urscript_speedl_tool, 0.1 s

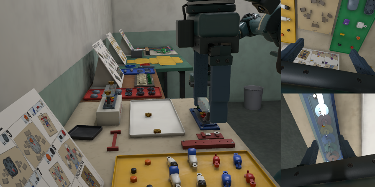R 239 360 1158, 0 100 0, -100 0 -1, 47. L 93 124 414, 0 100 0, -1 0 -100, 110. Base. Camera 429, -1 26 97, 100 4 0

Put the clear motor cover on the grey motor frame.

speedl(in_tool([-0.001, -0.005, 0.009, 0.00, 0.00, 0.00]), a=5) # right
rq_move(167) # right
speedl(in_tool([0.000, 0.000, 0.000, 0.00, 0.00, 0.00]), a=5) # left
rq_move(0) # left
set_base([0.000, 0.000, 0.00])
